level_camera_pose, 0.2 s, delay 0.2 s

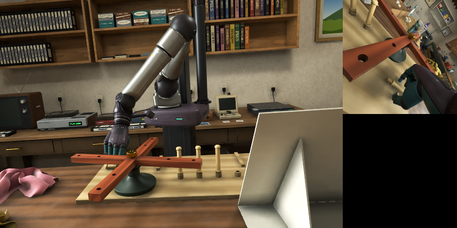R -201 320 787, -15 99 0, -1 0 -100, 22, tips 15 21 124, 15 73 126, 6 43 75, -10 40 66, -22 39 60. Base. Camera 348, -1 19 98, 100 7 0
R450580447485599500499500400022t500500500i500500500m500500500r500500500l500500500 B500500500

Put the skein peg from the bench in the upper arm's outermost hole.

R444580446531595500501500400020t500502500i500498500
